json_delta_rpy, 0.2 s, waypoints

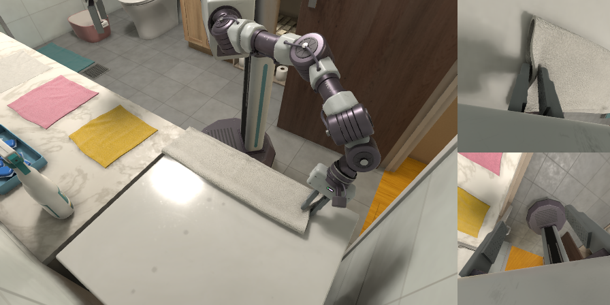R 518 48 1077, 0 0 -100, 0 -100 0, 104. L -35 811 856, 44 13 -89, 71 -66 26, 16. Camera 245 1117 1540, -12 -62 -77, -98 18 0

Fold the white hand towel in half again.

{"right": {"position": {"x": -0.2, "y": 0.0, "z": 0.2}, "rotation": {"roll": 0.0, "pitch": 0.0, "yaw": 0.1}}, "left": {"position": {"x": 5.4, "y": -4.5, "z": -3.4}, "rotation": {"roll": 0.0, "pitch": 0.0, "yaw": 0.1}, "grip": 0.09}}
